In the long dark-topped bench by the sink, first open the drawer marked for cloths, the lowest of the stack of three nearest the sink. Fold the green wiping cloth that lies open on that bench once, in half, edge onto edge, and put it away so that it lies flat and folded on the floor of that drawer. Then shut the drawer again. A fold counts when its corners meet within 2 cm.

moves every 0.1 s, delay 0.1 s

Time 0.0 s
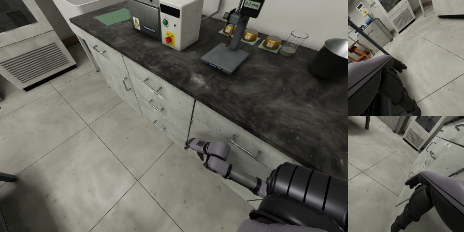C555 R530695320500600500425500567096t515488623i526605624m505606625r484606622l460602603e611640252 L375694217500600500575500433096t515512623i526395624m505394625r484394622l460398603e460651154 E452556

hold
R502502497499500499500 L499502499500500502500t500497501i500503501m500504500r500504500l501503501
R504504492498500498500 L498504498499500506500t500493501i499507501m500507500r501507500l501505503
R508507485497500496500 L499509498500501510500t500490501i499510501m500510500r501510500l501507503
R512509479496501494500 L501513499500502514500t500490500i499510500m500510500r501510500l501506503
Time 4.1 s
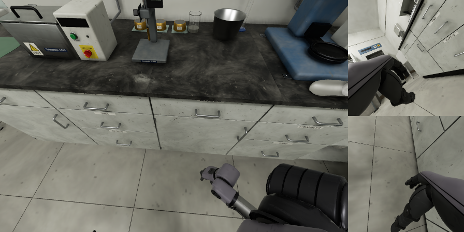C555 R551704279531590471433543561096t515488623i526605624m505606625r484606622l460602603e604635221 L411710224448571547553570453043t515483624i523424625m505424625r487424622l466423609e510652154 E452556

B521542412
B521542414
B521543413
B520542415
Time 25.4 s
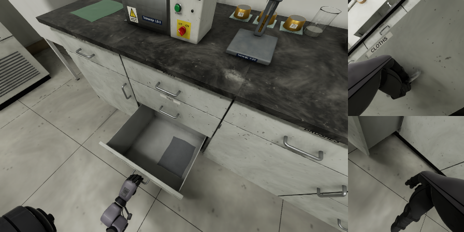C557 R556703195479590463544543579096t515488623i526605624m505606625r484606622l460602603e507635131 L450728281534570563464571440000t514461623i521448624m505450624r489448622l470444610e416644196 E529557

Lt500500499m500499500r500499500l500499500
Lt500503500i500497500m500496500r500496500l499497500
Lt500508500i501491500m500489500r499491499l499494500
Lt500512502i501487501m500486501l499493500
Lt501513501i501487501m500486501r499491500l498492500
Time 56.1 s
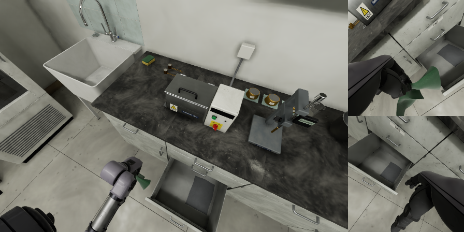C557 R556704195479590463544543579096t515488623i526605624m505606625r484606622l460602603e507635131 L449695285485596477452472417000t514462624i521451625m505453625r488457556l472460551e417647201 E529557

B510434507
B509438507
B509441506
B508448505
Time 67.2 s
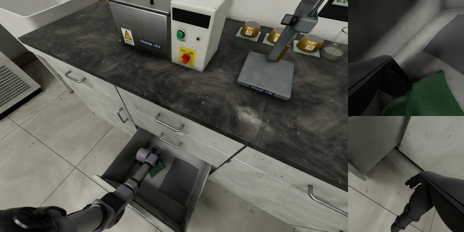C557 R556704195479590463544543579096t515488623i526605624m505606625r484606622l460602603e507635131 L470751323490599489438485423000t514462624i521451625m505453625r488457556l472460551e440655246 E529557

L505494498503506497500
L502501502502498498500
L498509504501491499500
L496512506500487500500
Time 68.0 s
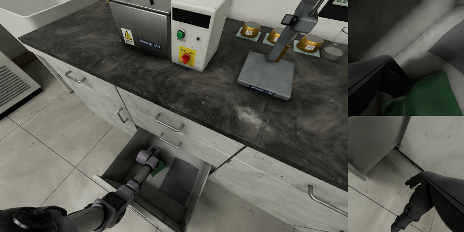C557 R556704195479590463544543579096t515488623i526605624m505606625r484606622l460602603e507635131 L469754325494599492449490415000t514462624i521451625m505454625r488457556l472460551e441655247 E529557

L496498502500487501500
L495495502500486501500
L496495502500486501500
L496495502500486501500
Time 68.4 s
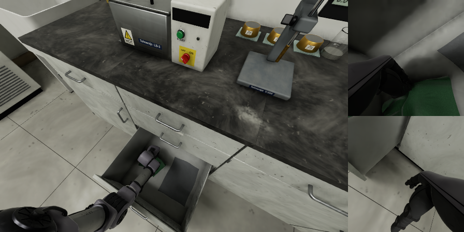C557 R556704195479590463544543579096t515488623i526605624m505606625r484606622l460602603e507635131 L467754326494599491469490406000t515462624i521451625m505454625r488457556l472460551e443655246 E529557

L497495502499486501500
L496494502499486501500
L497495502500489501500
L500500502499496500500
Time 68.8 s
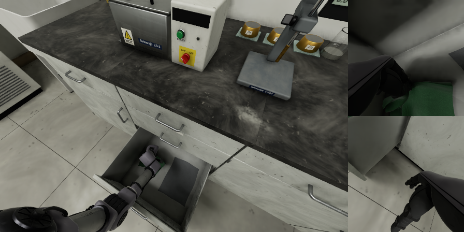C557 R556704195479590463544543579096t515488623i526605624m505606625r484606622l460602603e507635131 L466752327495599489488488401000t515462624i521451625m505454625r488457556l472460551e443655245 E529557

L503506501498505500500
L505508502498511500500
L505509502499512500500
L505508502497511500500
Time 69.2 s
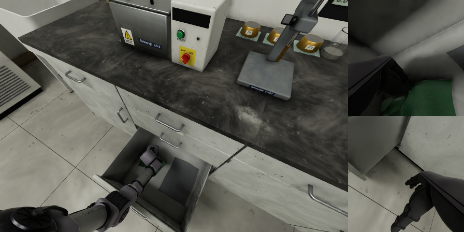C557 R556704195479590463544543579096t515488623i526605624m505606625r484606622l460602603e507635131 L467754327494599487482486403000t515462624i521451625m505454625r488457556l472460551e444655248 E529557

L505507501495510500500
L504505502493507501500
L503504503492505502500
L502503503492504503500
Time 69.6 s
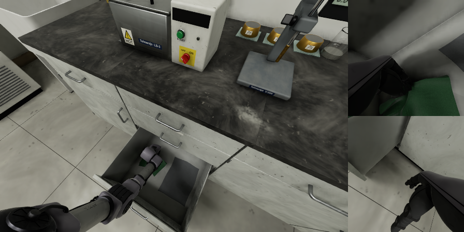C557 R556704195479590463544543579096t515488623i526605624m505606625r484606622l460602603e507635131 L469757328491598481469479408000t515462624i521451625m505454625r488457556l472460551e447654254 E529557

L502503503492503503500
L502503502492503503500
L502502502492503503500
hold
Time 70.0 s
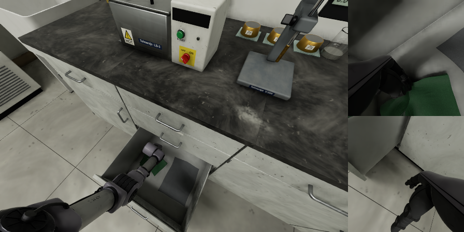C557 R556704195479590463544543579096t515488623i526605624m505606625r484606622l460602603e507635131 L470758328486594470465467412000t515462624i521451625m505454625r488457556l472460551e451650263 E529557

hold
hold
hold
hold
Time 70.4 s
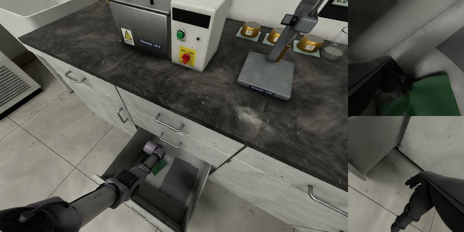C557 R556704195479590463544543579096t515488623i526605624m505606625r484606622l460602603e507635131 L470758328484593468465464414000t515462624i521451625m505454625r488457556l472460551e453649267 E529557

hold
L498489497499505500500
L495477491499509501500
L492468484498512501500
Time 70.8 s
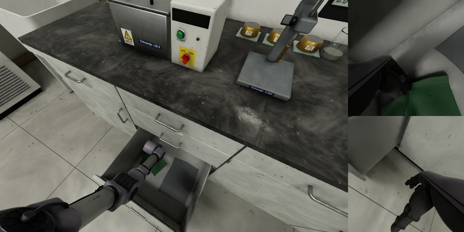C557 R556704195479590463544543579096t515488623i526605624m505606625r484606622l460602603e507635131 L469755328483593468461464415000t515462624i521451625m505454625r488457556l472460551e451650264 E529557

L491463480498514501500
L490460480498514501500
L488460478499513501500
L486461474499512501500
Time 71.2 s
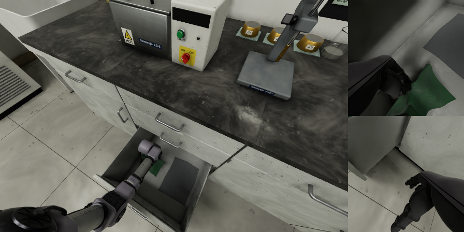C557 R556704195479590463544543579096t515488623i526605624m505606625r484606622l460602603e508635131 L465739320476592471447462424000t514462624i521451625m505454625r488457556l472460551e441655248 E529557

L484463470499511501500
L482467466499509501500
L480471463499508500500
L479479462499506500500
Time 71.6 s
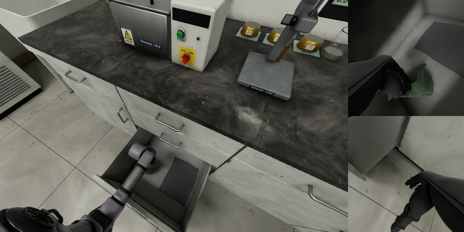C557 R556704195479590463544543579096t515488623i526605624m505606625r484606622l460602603e508635131 L458724307471592475437462433000t514462624i521451625m505454625r488457556l472460551e431656232 E529557

L477488460500504500500
L478496462500502499500
L481500466500501499500
L488501478
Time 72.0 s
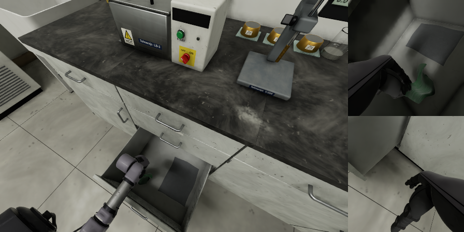C557 R556704195479590463544543579096t515488623i526605624m505606625r484606622l460602603e508635131 L450720293470593477433463436000t514462624i521451625m505454625r488457556l472460551e420652216 E529557

L495500491
hold
hold
hold
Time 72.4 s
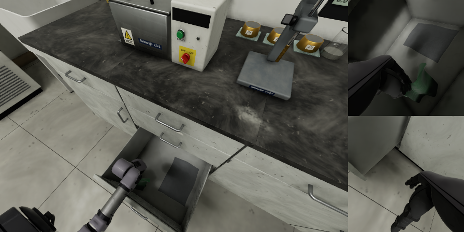C557 R556704195479590463544543579096t515488623i526605624m505606625r484606622l460602603e508635131 L447720288471593477433463436000t514462624i521451625m505454625r488457556l472460551e416650211 E529557

hold
hold
L499501499
hold
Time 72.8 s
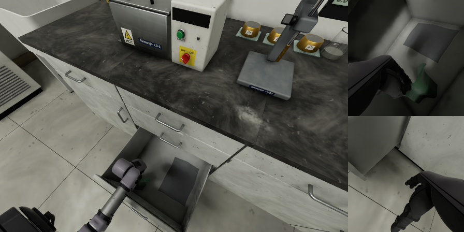C557 R556704195479590463544543579096t515488623i526605624m505606625r484606622l460602603e508635131 L447720288470593477433463436000t514462624i521451625m505454625r488457556l472460551e416650211 E529557

hold
hold
hold
hold
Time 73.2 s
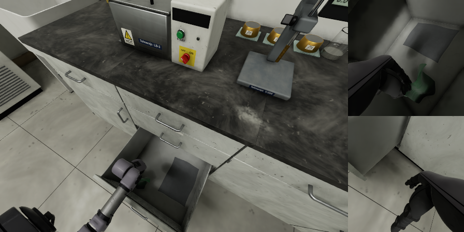C557 R556704195479590463544543579096t515488623i526605624m505606625r484606622l460602603e507635131 L447720287470593477433463436000t514462624i521451625m505454625r488457556l472460551e416650211 E529557

hold
hold
hold
hold
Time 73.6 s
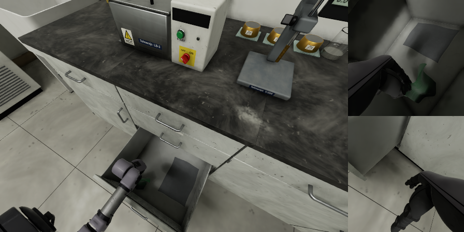C557 R556704195479590463544543579096t515488623i526605624m505606625r484606622l460602603e507635131 L447720287470593477433463436000t514462624i521451625m505454625r488457556l472460551e416650211 E529557

hold
hold
hold
hold
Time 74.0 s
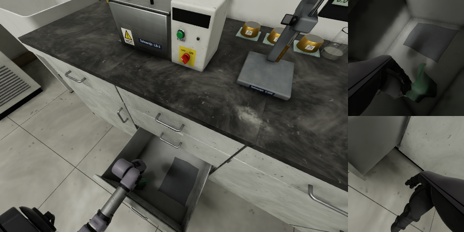C557 R556704195479590463544543579096t515488623i526605624m505606625r484606622l460602603e507635131 L447720287470593477433463436000t514462624i521451625m505454625r488457556l472460551e416650211 E529557

hold
hold
hold
L503498505504499497500
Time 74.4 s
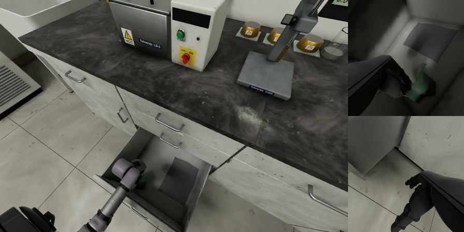C557 R556704195479590463544543579096t515488623i526605624m505606625r484606622l460602603e507635131 L447720287470593477433463436000t514462624i521451625m505454625r488457556l472460551e416650211 E529557

L505496510508498494500
L506494513510497492500
L508494515511496490500
L508494515511496490500
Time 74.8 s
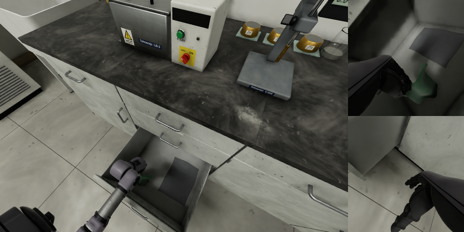C557 R556704195479590463544543579096t515488623i526605624m505606625r484606622l460602603e507635131 L449718292480597487432476430000t514462624i521452625m505454625r488457556l472460551e414649210 E529557

L508494515511496490500
L508495515511496491500
L508495515511496491500t507459476
L508495514511496490500
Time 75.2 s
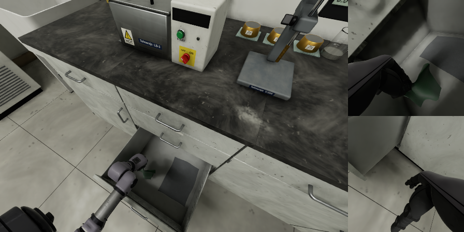C557 R556704195479590463544543579096t515488623i526605624m505606625r484606622l460602603e508635131 L453716299493600501435497424000t514462624i520452625m505454624r488457556l472460551e411648208 E529557

L508495514511496490500
L507496512510496492500
L506497510508497494500
L504498506505498496500
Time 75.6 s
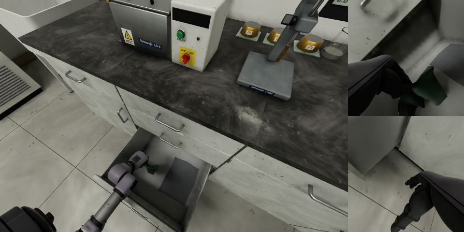C557 R556704195479590463544543579096t515488623i526605624m505606625r484606622l460602603e508635131 L457714305506599516440516422000t514462624i520452625m505454624r488457556l472460551e411647207 E529557

hold
hold
hold
hold
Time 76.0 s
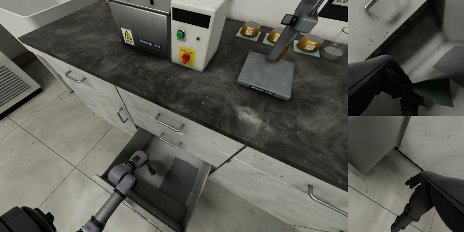C557 R556704195479590463544543579096t515488623i526605624m505606625r484606622l460602603e507635131 L458714306508598519441520421000t514462624i520452625m505455624r488457556l472460551e412648207 E529557

hold
L501500501
hold
hold
